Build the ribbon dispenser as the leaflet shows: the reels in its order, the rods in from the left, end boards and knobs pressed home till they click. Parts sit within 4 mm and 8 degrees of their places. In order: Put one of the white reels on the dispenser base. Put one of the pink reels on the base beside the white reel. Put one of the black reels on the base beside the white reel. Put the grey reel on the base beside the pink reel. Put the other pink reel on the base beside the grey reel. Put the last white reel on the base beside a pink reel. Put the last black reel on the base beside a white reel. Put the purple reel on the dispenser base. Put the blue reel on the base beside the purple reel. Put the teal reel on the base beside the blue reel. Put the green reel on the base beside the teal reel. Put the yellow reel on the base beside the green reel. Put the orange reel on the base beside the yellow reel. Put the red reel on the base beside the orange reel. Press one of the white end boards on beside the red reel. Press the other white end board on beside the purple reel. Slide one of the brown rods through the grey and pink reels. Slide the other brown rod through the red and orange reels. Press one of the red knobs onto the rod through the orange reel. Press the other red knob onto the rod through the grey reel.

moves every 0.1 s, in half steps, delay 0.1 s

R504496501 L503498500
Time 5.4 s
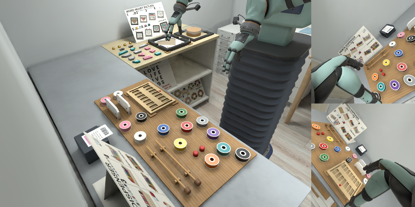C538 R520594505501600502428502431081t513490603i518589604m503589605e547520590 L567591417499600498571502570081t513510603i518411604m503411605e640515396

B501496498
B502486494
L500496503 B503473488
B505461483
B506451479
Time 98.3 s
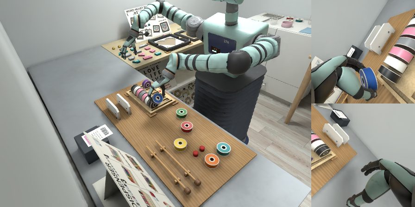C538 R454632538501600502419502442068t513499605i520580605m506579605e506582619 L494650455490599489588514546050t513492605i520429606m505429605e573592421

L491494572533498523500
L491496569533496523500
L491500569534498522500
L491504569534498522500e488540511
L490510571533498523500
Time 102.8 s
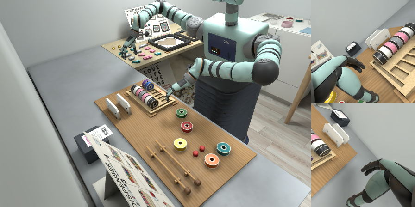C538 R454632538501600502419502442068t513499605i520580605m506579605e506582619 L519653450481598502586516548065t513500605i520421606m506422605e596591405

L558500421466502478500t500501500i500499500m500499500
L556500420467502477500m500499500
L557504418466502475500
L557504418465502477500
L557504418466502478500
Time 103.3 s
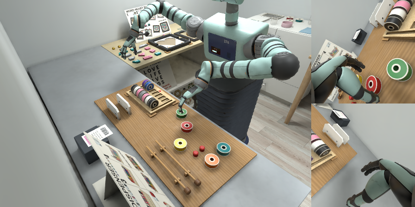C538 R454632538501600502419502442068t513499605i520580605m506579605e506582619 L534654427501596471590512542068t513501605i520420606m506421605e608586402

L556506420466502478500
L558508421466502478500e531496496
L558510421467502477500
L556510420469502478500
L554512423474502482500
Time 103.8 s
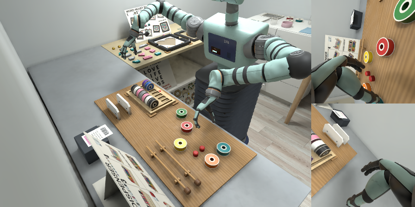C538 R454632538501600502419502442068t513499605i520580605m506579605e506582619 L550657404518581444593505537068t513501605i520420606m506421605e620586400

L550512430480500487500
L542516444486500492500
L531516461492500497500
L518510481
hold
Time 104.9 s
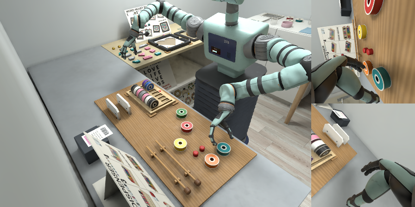C538 R454632538501600502419502442068t513499605i520580605m506579605e506582619 L561661388524571433593502536068t513501605i520420606m506421605e628588400

hold
hold
L505518497e491502498
L507536491
L506534489
L505526494t500498500i500501500m500503500
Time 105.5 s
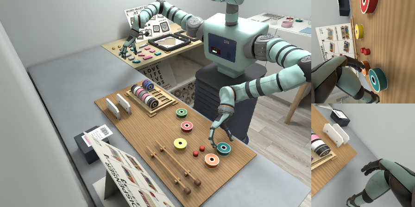C538 R454632538501600502419502442068t513499605i520580605m506579605e506582619 L561667386524570433593502536068t513501605i520420606m506421605e626590399

L505520497i499500500m500501500
L504512498t500494501i500502500m500503500
L503508500t500497500i500503500m500504500
L503504500t500492500i500509500m500510500
Lt500492499i500511500m500505500
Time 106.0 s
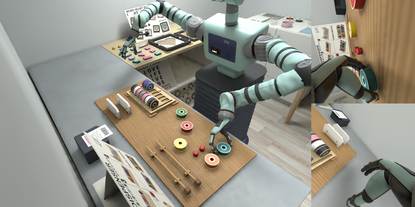C538 R454632538501600502419502442068t513499605i520580605m506579605e506582619 L562671386524570433593502536060t513496605i520423606m506425605e626593399

Lt500497500m500505500
Lt500503500i500499500m500500499
Lt500496500i500499500m500503500
Lt501489500i500502500m500504500
Lt501484499i500505500m500506500
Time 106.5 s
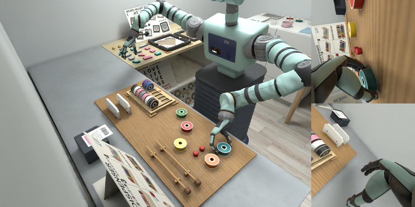C538 R454632538501600502419502442068t513499605i520580605m506579605e506582619 L562671386524571433593502536053t513494605i519428606m506429605e626593399

L492490514t501487499m500507499
L476474540502500501500t500487499i500507500m500509499
L462466561509500507500m500510498
L452468574520498513500e461488505
L449474580528498517500m500509498e459486506
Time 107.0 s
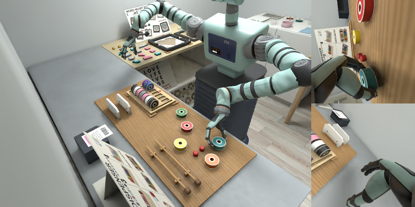C538 R454632538501600502419502442068t513499605i520580605m506579605e506582619 L553666398520577439593504536050t513492605i520429606m506429605e619591399

L449478580531498519500e461490507
L448480579532498520500
L445482579534498522500
L445484579533498523500
L447484580533498523500
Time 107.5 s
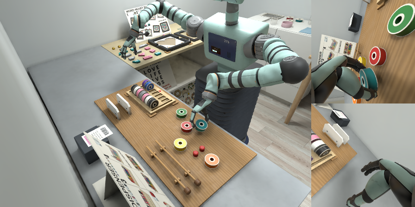C538 R454632538501600502419502442068t513499605i520580605m506579605e506581619 L539662418507592462591510540050t513492605i520429606m506429605e609590401

L447486580534498522500e458508510
L448488579534498522500e457510512
L448488579533498523500
L449490580533498523500
L449492580534498522500
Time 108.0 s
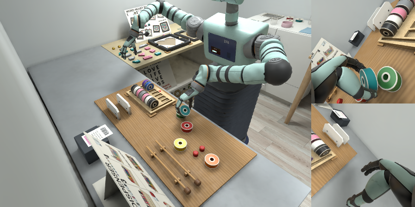C538 R454632538501600502419502442068t513499605i520580605m506579605e506582619 L522659444486599495587515547050t513492605i520429606m506429605e597594404

L449492580534498522500
L449494580533498523500e455540521
L447494580533498523500e456542524
L447494580533498523500e458552528
L448496579533496523500e461558530
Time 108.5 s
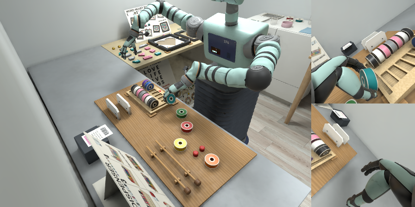C538 R454632538501600502419502442068t513499605i520580605m506579605e506582619 L508658465469593521583516553050t513492605i520429606m506429605e585605410

L449500577533496523500e461564533
L448502579533498523500e462566539
L450504575525498520500t501486499m499508499e461560546
L457504568516498512500e460544550
L465508557508500509500e466532547
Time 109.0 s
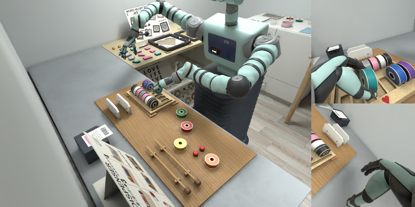C538 R454632538501600502419502442068t513499605i520580605m506579605e506582619 L492658489453577544579515560050t513492605i520430606m505429605e574619422

L473510540503500505500
L484508523
hold
hold
L503498500
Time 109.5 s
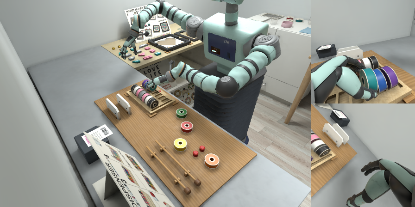C538 R454632538501600502419502442068t513499605i520580605m506579605e506582619 L487660495451575545579515560050t513492605i520430606m505429605e570623428

hold
L503498500502502501500
L503502500505504504500
L501504498505504504500
L500504500503502502500
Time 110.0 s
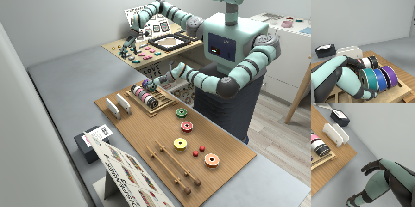C538 R454632538501600502419502442068t513499605i520580605m506579605e506582619 L487661495451573548580515559050t513492605i520430606m505429605e571624427

L502506501505502504500
L504508498509500507500
L507508495511500509500t500493500i499503500m500504500
L507506495508500506500t501500500i501500500m500501500
L504504498505500504500t500501500i500499500m500499500
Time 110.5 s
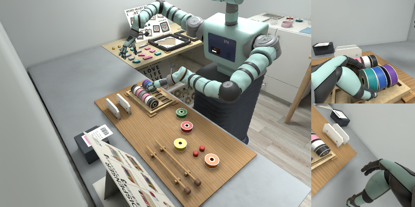C538 R454632538501600502419502442068t513499605i520580605m506579605e506582619 L487663495448567553579515559051t513493605i520429606m505429606e574630426

Lt500501500i500498500m500498500
Lt500502500i500497500m500497500
Lt500502500i500497500m500497500
Lt500503500
Li500498500m500497500
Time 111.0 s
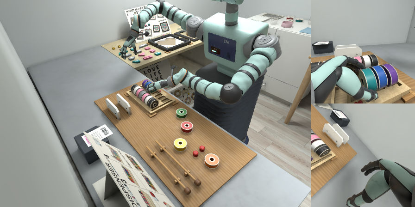C538 R454632538501600502419502442068t513499605i520580605m506579605e506582619 L487664495447566554579515559058t513496605i520426606m505425606e575630426

L504496498
Lt499501500
L504496498
hold
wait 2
L508476496e499480492
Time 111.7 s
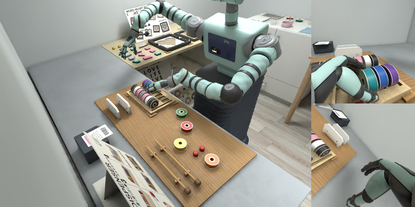C538 R454632538501600502419502442068t513499605i520580605m506579605e506582619 L488664494447566554579515559061t513498605i520425606m505424606e575630426

L514456488498500499500i500499500e501466483
L519456482491500495500e499454479
L523466477483502489500
L524474470475502483500
L526478467469502481500i500498500
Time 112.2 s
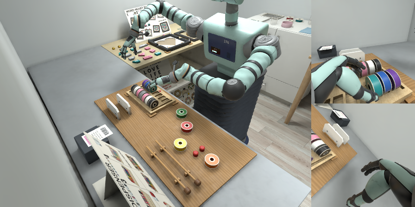C538 R454632538501600502419502442068t513499605i520580605m506579605e506582619 L492656490452573548580516557062t512498605i520424606m505423606e575617421

L528484468468502480500t500495500i500501500m500503500
L528488468466502478500t500501500i500499500m500499500
L528490468466502478500e492438504
L526492467466502478500
L526494467466502478500t500502500m500498500
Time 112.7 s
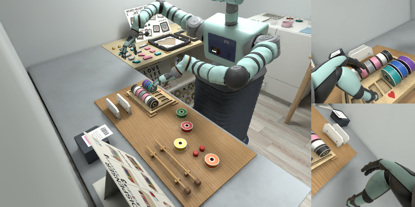C538 R454632538501600502419502442068t513499605i520580605m506579605e506582619 L499654480468592523584517551062t512498605i520423606m505423606e574601420

L527494466466502478500t500502500i500498500
L527494466466502478500
L526496467466500478500t500502500m500498500
L526496470466500478500
L526498470468502480500
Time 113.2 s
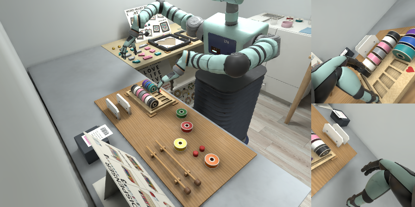C538 R454632538501600502419502442068t513499605i520580605m506579605e506582619 L507654469490599489589514544067t512501605i520421606m505421606e572591423

L528500468468502480500
L528502468466502478500
L528504468466502478500
L528504468468500480500
L528506468468500480500
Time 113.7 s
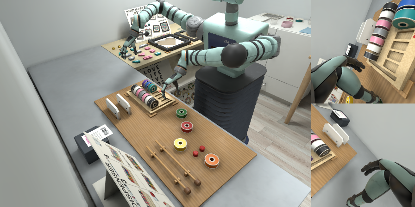C538 R454632538501600502419502442068t513499605i520580605m506579605e506582619 L514655460506592462592510539068t512501605i520421606m505420606e569584427

L528510468466502478500
L528512468466502478500
L526514470468502480500
L524518473477500484500
L520520478485500490500
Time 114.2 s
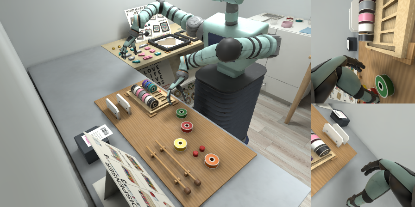C538 R454632538501600502419502442068t513499605i520580605m506579605e506582619 L522658450522574437594503535068t512501605i520421606m505420606e566583433

L513512487
L507504495498500499500
L503498500
hold
hold
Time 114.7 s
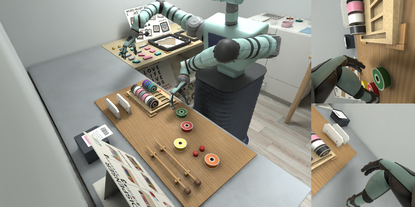C538 R454632538501600502419502442068t513499605i520580605m506579605e506582619 L524661448524570433594502535068t512501605i520421606m505420606e565584433

hold
L504518495
L506536489
L506536489
L506528492t500499500m500502500
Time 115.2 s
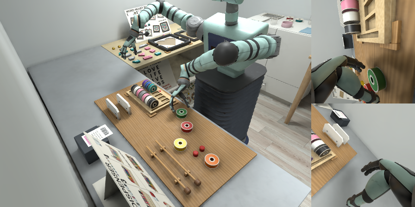C538 R454632538501600502419502442068t513499605i520580605m506579605e506582619 L524668446524570433593502535068t512501605i520421606m505420606e565589432

L505520497t500497500i500502500m500503500
L504512498t500494500i500505500m500506500
L504508498t500490500i500509500m500510500
L502504497t500490500i500509500m500507500
Lt500497500i500507500m500505500
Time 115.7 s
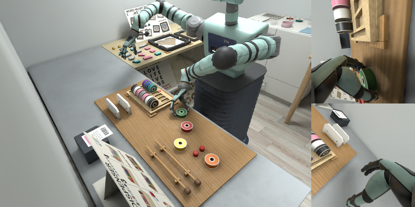C538 R454632538501600502419502442068t513499605i520580605m506579605e506582619 L524671445524570433594502535053t513493605i520428606m505428606e564592432

Lt500504499i500502499m500500499
Lt500499500i500498500m500502500
Lt501492500i500500499m500504499
L504496501t501486500i500503500m500507499
L498482506506500505500t501487499i500505500
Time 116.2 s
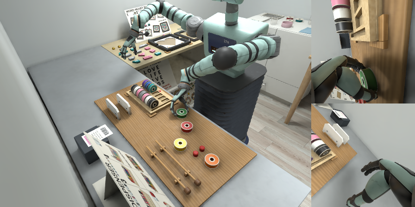C538 R454632538501600502419502442068t513499605i520580605m506579605e506582619 L524671445524571434594502535051t513493605i520429605m505429605e564592432

L489468514515500510500t500487499i500507500m500509499
L485466522523498516500
L483470528528496520500t500487499m500510499
L480474528532496520500
L479478529534498522500
